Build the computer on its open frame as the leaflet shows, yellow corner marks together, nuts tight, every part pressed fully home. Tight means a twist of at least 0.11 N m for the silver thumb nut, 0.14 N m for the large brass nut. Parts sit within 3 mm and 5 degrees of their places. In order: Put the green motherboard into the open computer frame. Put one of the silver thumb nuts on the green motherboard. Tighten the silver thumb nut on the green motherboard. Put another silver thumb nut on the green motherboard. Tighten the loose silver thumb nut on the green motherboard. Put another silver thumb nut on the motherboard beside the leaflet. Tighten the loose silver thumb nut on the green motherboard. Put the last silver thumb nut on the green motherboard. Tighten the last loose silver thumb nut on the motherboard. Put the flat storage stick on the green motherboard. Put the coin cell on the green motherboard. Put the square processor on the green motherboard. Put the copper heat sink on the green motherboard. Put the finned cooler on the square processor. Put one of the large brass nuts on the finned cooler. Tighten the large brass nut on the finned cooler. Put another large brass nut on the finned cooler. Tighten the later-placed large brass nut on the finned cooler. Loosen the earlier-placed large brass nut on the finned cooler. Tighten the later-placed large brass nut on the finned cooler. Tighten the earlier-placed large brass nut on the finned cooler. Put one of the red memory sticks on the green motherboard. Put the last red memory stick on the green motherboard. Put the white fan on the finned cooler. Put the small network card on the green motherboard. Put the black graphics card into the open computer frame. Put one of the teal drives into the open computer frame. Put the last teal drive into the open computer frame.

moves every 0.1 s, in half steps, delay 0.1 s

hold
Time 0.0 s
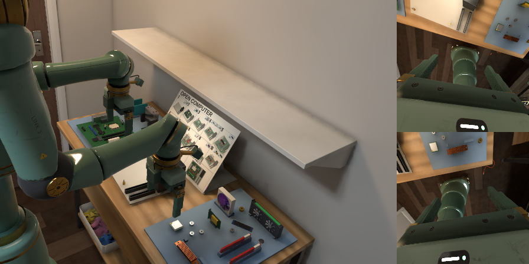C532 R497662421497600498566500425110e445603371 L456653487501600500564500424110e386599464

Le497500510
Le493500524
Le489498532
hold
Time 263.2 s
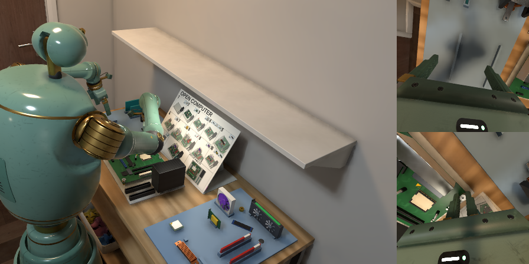C532 R468731589503600499500501600015e478681516 L411713621521597516564499423110e326666602

R500498500500608500500
R500498500500606500500
R500498500499606498500
R500498500499608498500e498500501
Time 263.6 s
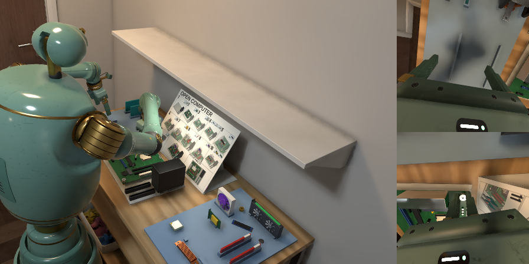C532 R468731588502600497573500568015e476682516 L411713620521597516564499423110e326666602

R500500500500608500500
R500500500502608499500
R499500498502608499500
R497498499500608500500
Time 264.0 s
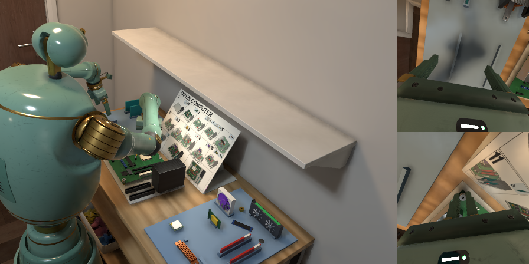C532 R469731588500600496600500492015e475682516 L411713620521596516564499423110e326666602

R497498499500608500500
R497498499500608500500
R498498501500608500500
R497498499502608499500
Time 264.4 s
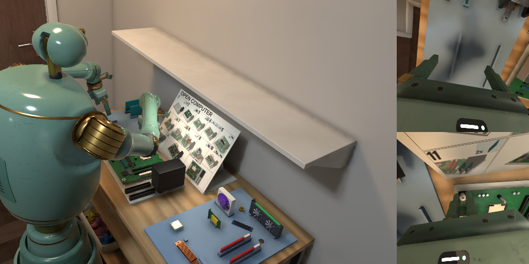C532 R468731587497600497562499421015e473684516 L411713620521597516564499423110e326666602

R497498499502606499500
R497498499500602500500
R497498499501584502500
R497498499500562500500
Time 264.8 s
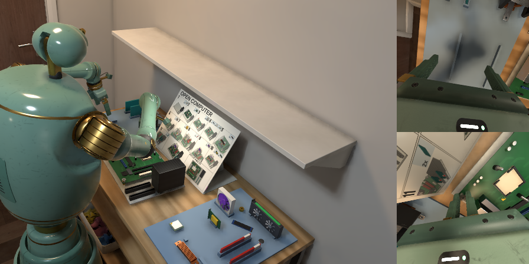C532 R467731587497600500489500401015e470686516 L411713620521597516564499423110e326666602

R498498501500534500500e500498500
hold
hold
R498498501500500500514
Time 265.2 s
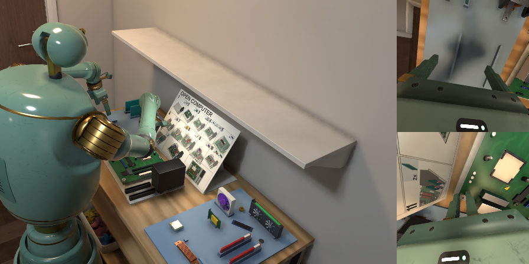C532 R467731587497600501468500405015e469686516 L411713620521596516564499423110e326666602

R498498501500500500506
R499498498502496499500
R499498498503476501500
R499500498500452500500
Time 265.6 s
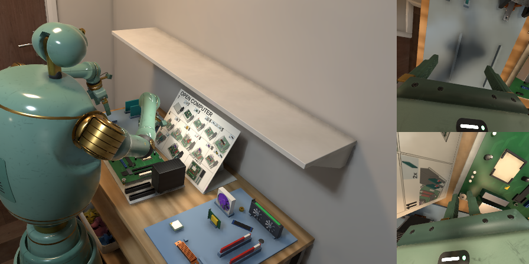C532 R467731587497600501471500404021e469686516 L411713621521597516564499423110e326666602

R500500500500424500500
R500500500498404501500
R502498499498396501500
R499498498500392500500
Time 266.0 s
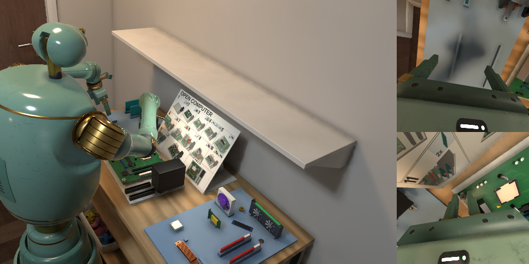C532 R467731587497600499531500405021e471685516 L411713620521596516564499423110e326666602

R499498498500392500500
R499500498500392500500
R500500500500392500500
R500500500499392503500
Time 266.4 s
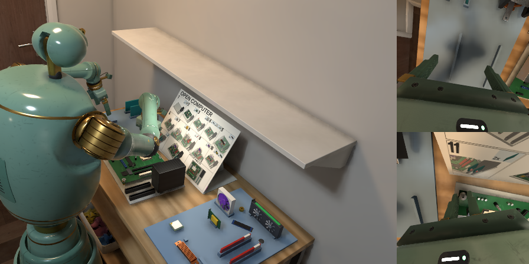C532 R468731587499600497591500459021e474684516 L411713620521596516564499423110e326666602

R500498500498392501500
R500498500500392500500
R499498498500394500500
R499498498500394500500
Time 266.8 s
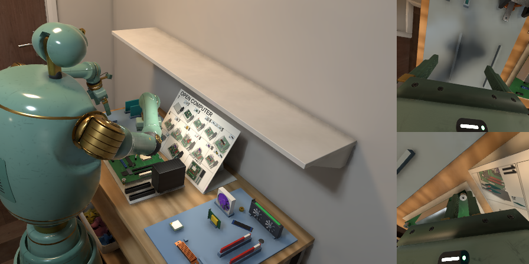C532 R468731588501600496592500539021e475682516 L411713620521596516564499423110e326666602

R500500500500392500500
R500500500500392500500
R499498498500392500500
R499498498500392500500
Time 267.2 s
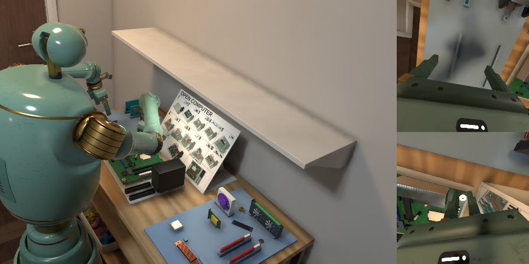C532 R468731589504600498534500594021e477681516 L411713620521597516564499423110e326666602

R500498500500394500500
R500498500500394500500
R499498498500392500500
R499498498500392500500
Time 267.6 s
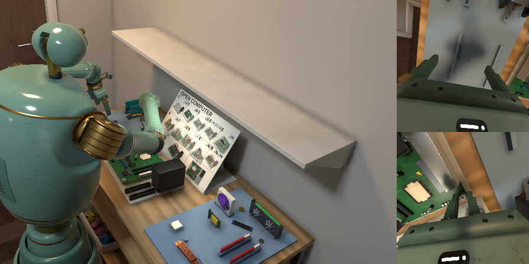C532 R467731589504600501455501589021e478680517 L411713620521597516564499423110e326666602

R502500499500394500500
R502500499500392500500
R499500498498392501500
R499498498498392501500
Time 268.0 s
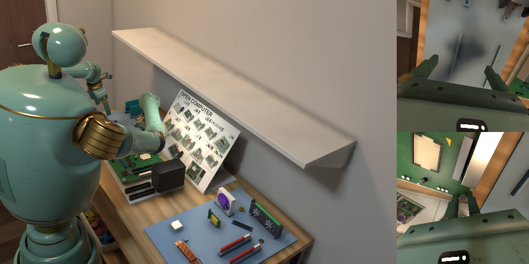C532 R467731588502600503404501527021e479680516 L411713620521597516564499423110e326666602

R500498500501392502500
R500500500501396502500
R500500500500416500500
R500498500500440500500
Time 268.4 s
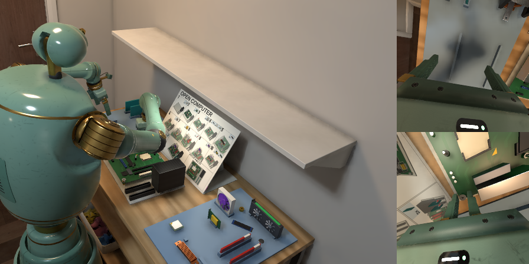C532 R466731588499600503413500451021e480679517 L411713620521597516564499423110e326666602

R500498500500468500500
hold
hold
R497498499500500500479
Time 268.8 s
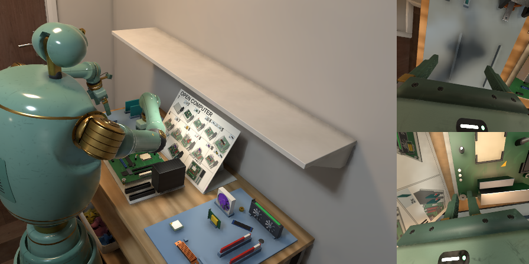C532 R467731587498600502425500434021e480678517 L411713620521597516564499423110e326666602

hold
hold
R499500498
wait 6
R500500500500524500500
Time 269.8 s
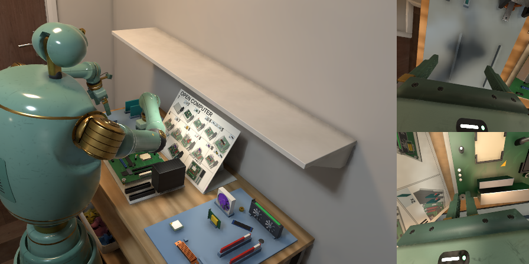C532 R466731587498600502425500434014e480678517 L411713620521597516564499423110e326666602

R500500500500550500500
R499500498500576500500
R499500498502596499500
R499500498502606499500
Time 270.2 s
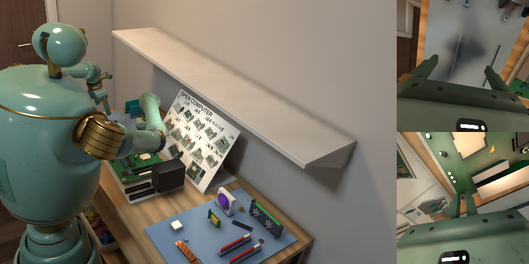C532 R466731588499600503404500473014e480679517 L411713621521597516564499423110e326666602

R499500498500608500500
R499500498500608500500
R497500499500608500500
R497500497500606500500
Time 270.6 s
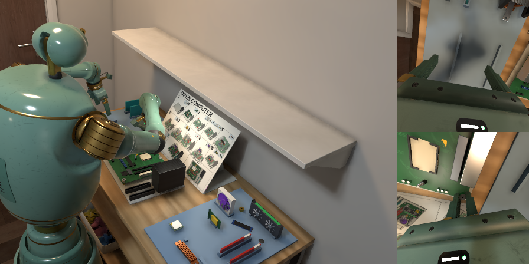C532 R467731589502600503415500552014e479680516 L411713621521597516564499423110e326666602

R497500497500608500500
R497500499500608500500
R497500499500608500500
R497500499500608500500
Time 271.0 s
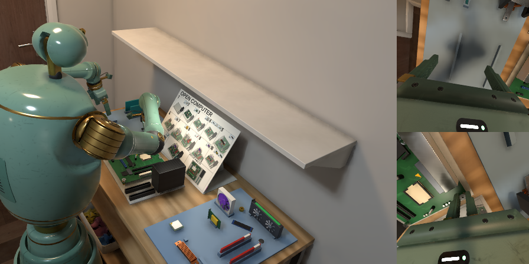C532 R468731589504600501480500598014e478681516 L411713620521597516564499423110e326666602

R497500499501608502500
R498498501501608502500
R500498500500608500500e496496501
R500498500500608500500
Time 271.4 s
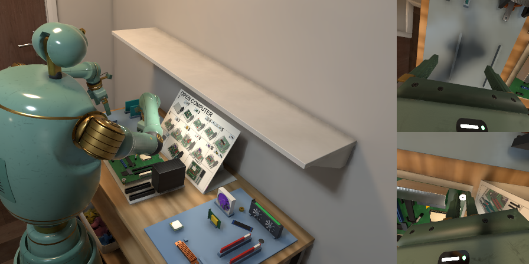C532 R468731589503600498558500582015e477682516 L411713620521597516564499423110e326666602

R500496500500610500500
R500496500500608500500
R500496500500608500500
R499496498500608500500
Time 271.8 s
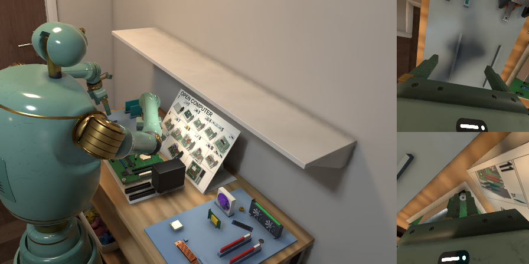C532 R469731588500600496599500514015e476682516 L411713621521597516564499423110e326666602

R499496498500610500500
R500496500500608500500
R500496500502608499500
R500496500502610499500
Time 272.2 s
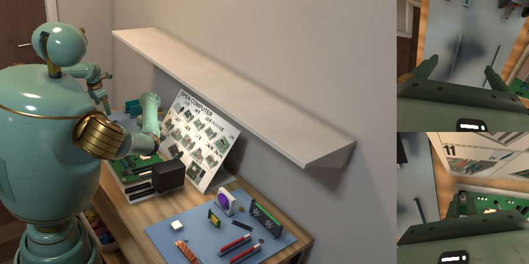C532 R468730587498600497577500436016e474683517 L411713621521597516564499423110e326666602

R499498498500608500500
R497498499500608500500e492506501
R497498499500604500500
R500498500502586499500
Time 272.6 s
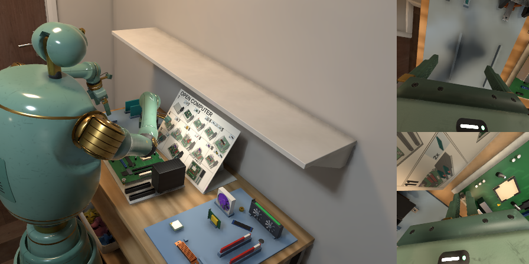C532 R467730587497600499506500400015e471684516 L411713620521597516564499423110e326666602

R500498500502562499500
R498498501500534500500
hold
hold
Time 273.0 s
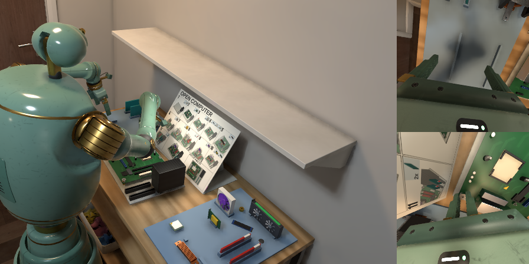C532 R467730587497600501467500405014e470685516 L411713620521596516564499423110e326666602

hold
hold
R500498500502498499514
R500498500502498499507
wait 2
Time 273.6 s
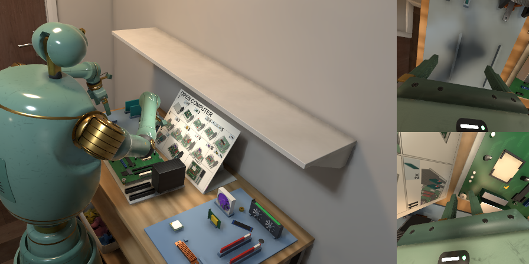C532 R467730587497600501468500405021e470686516 L411713620521597516564499423110e326666602

R500490500500496500500
R499472498500488500500
R499458498500484500500
R500454500500482500500e511484506
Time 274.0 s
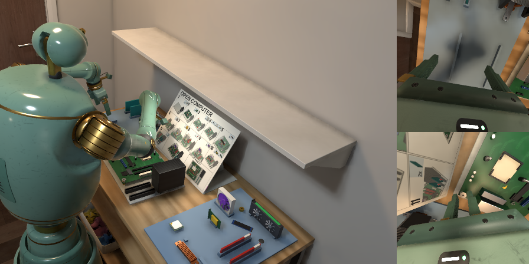C532 R467727587497600501472501404021e470685516 L411713621521597516564499423110e326666602

R500466500500486500500
R499484498498494501500
hold
hold
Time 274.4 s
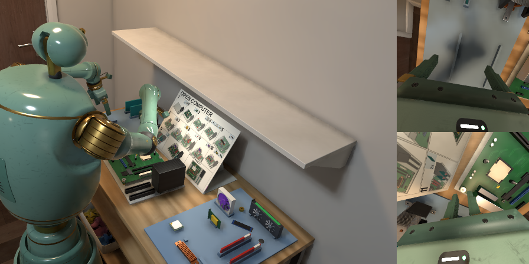C532 R467720587497600501481500402021e471683518 L411713620521596516564499423110e326666602

hold
R504490494500496500504e514498497
R509480490500494500500
R515470483500492500500e534492489
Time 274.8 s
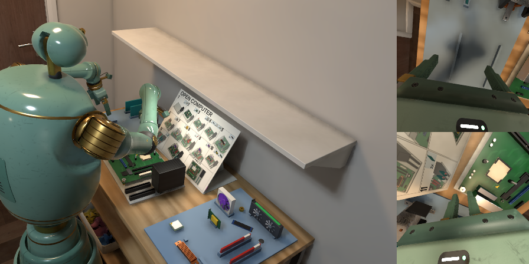C532 R467720587497600501482500402021e472683517 L411713620521597516564499423110e326666602

R516460476500488500503e548484485
R519456473500486500500e556478484
R525456471500488500500e568468482
R542470453498496501500e593462463
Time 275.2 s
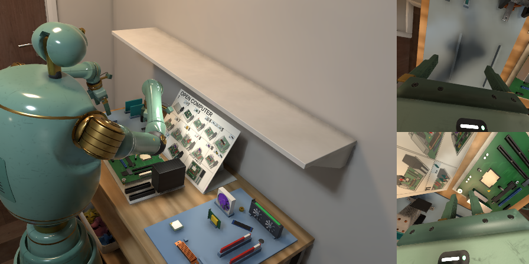C532 R471712582497600501491501400028e482680515 L411713620521596516564499423110e326666602

R558486434499502503503e605462439
R566494422499506503500e599466424
R567496420e589464420
R565496420498506501500e580458419
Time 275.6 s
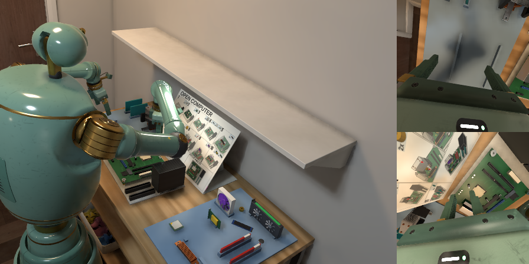C532 R482707569497600502491501400031e502672503 L411713620521596516564499423110e326666602

R565496420498506501500e568454417
R566496422499506503500
R566496422499506503504
R566496422498506501500
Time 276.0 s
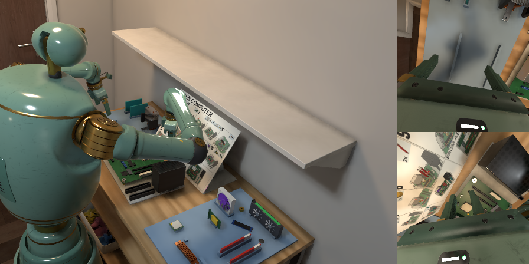C532 R497707553497600502487501401031e517665485 L411713621521596516564499423110e326666602

R567492424498506501500
R566492422e519492417
R563494421498504501503
R564496423498506501500
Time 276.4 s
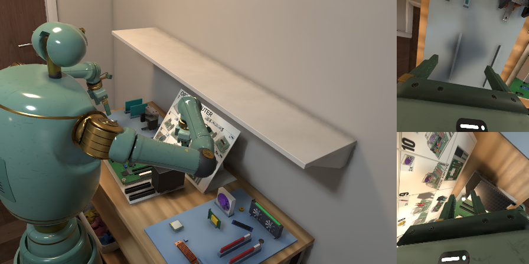C532 R511706536496600501483501401035e523663466 L411713620521596516564499423110e326666602

R565496427499506498500
R564500429499506498500
R562500434500508500500e495494439
R559502438498508501500
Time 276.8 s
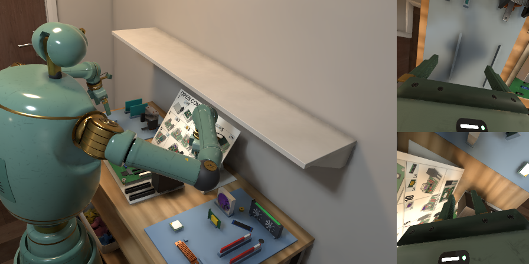C532 R525705520497600501479501402038e524660449 L411713620521596516564499423110e326666602

R558504436498508501500
R560506435500508500500
R563508436499508498500
R564504438499508498500
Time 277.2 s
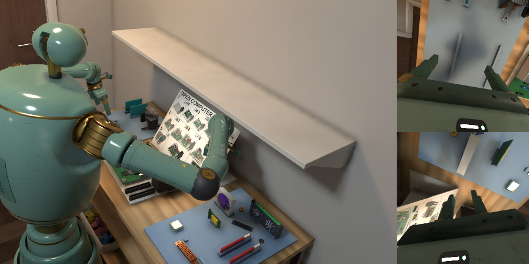C532 R539706506496600501473500404038e522658437 L411713620521596516564499423110e326666602

R562502439500508500500
R563502436500508500500
R561502437500508500500
R559500438499508498500
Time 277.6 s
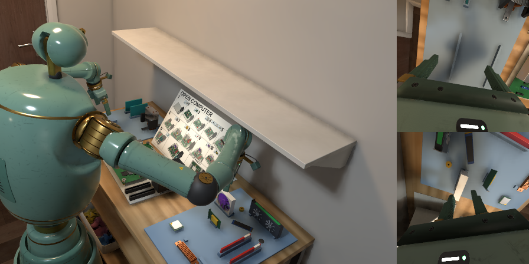C532 R553707492496600501467500405038e521655429 L411713620521596516564499423110e326666602

R559502442499506498500
R548520453499506498500
R538538466500506500500
R534544471500504500500
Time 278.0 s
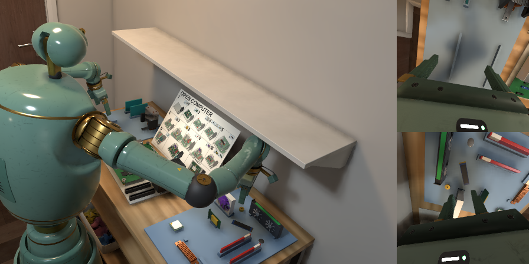C532 R565709480496600501462500407038e520653426 L411713620521596516564499423110e326666602

R528548474499504498500
R515564483
R502574495
R498550501
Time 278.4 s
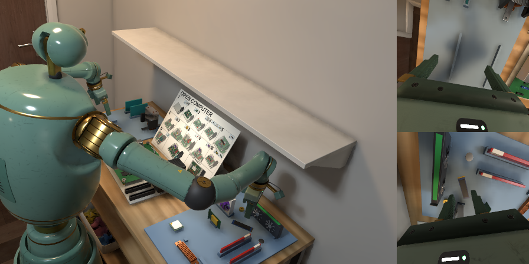C532 R571721475496600501460500408038e519657427 L411713620521596516564499423110e326666602

hold
R498500501
hold
hold
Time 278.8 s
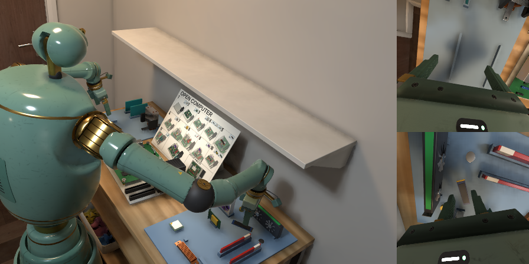C532 R571727475497600501460500408038e519660428 L411713620521596516564499423110e326666602

R498514501502500499497
R496528501502500499494
R496532501500498500500
R496530501
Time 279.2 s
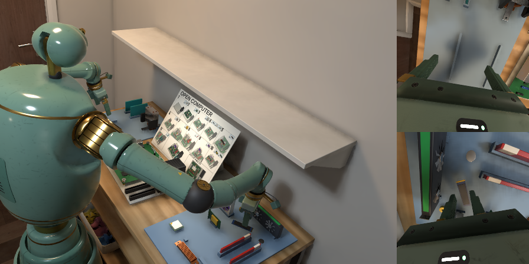C532 R571731475497600502460501408032e519661428 L411713620521596516564499423110e326666602

R498518501
hold
R499500498
hold
hold
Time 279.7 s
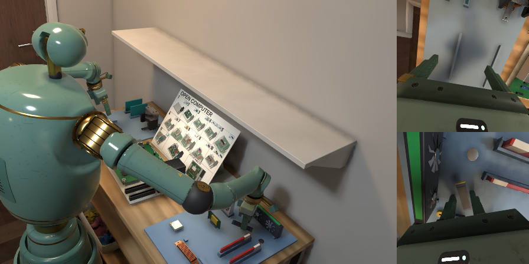C532 R571735475497600502461500408032e519663429 L411713620521596516564499423110e326666602

R500502500
R500506500
R500508500
R500508500
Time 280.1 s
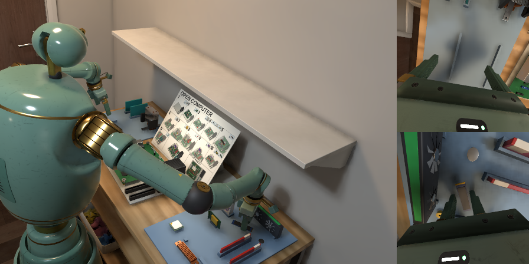C532 R571736475497600502461500408032e519663430 L411713620521596516564499423110e326666602

hold
hold
R499500498
hold
hold
R499502498
R499504496
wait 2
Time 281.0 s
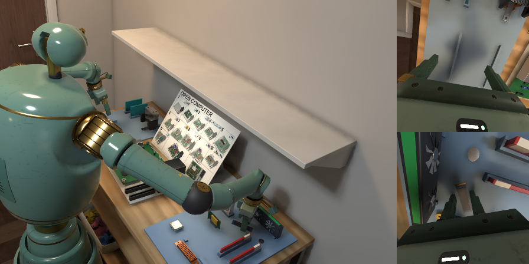C532 R571737475497600502461501408032e518664430 L411713621521596516564499423110e326666602

R499504496500500500468
hold
hold
hold
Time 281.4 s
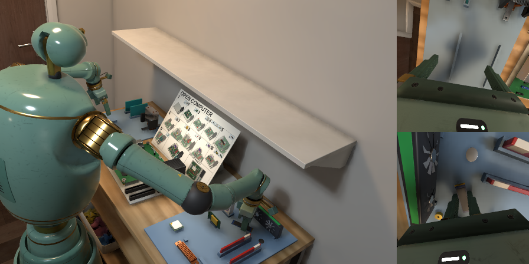C532 R570737475497600502461500408021e518664429 L411713620521596516564499423110e326666602

hold
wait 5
R501460502
R501418504500498500500
R493416503501488502500
